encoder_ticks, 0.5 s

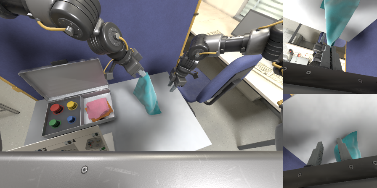R joints 99 29 -120 98 -54 10 62, 532 -188 133, -3 20 -98, -99 -12 0, 35. L joints 115 21 -100 124 -50 -3 135, 455 -6 337, 22 -50 -84, 89 45 -3, 2. Torso joints 790. Base. Head 0 56. Camera 121 0 673, 56 0 -83, 0 -100 0
3171,2376,688,3159,1439,2161,2758,35,3351,2284,910,3463,1475,2011,3580,2,790,0,0,2048,2047,2687

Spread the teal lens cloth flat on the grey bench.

3171,2376,688,3159,1439,2161,2758,35,3400,2333,920,3475,1450,2012,3468,0,790,0,0,2048,2047,2687
